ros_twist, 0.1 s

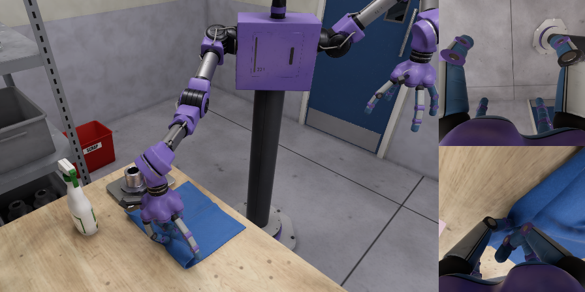R 808 -372 21, 13 8 -99, -77 63 -5, 2, tips 0 -4 175, -25 0 113, -1 18 179, -140 0 160. L 444 406 299, 0 0 -100, 0 -100 0, 195, tips 0 110 179, 110 0 179, 0 -110 179, -110 0 179. Camera 1447 -177 816, -82 -4 -57, -5 100 0

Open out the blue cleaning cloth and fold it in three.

right_twist: {linear: {x: 0.007, y: 0.001, z: 0.019}, angular: {x: -0.08, y: 0.00, z: 0.00}}
right_gripper: {position: 0.000}
right_thumb: {thumb_x: 0.000, thumb_y: 0.000, thumb_z: 0.000}
right_index: {index_x: 0.000, index_y: 0.000, index_z: 0.000}
right_middle: {middle_x: 0.000, middle_y: 0.000, middle_z: 0.000}
right_ring: {ring_x: 0.000, ring_y: 0.000, ring_z: 0.000}
left_twist: {linear: {x: 0.000, y: 0.000, z: 0.000}, angular: {x: 0.00, y: 0.00, z: 0.00}}
left_gripper: {position: 0.195}
left_thumb: {thumb_x: 0.000, thumb_y: 0.000, thumb_z: 0.000}
left_index: {index_x: 0.000, index_y: 0.000, index_z: 0.000}
left_middle: {middle_x: 0.000, middle_y: 0.000, middle_z: 0.000}
left_ring: {ring_x: 0.000, ring_y: 0.000, ring_z: 0.000}
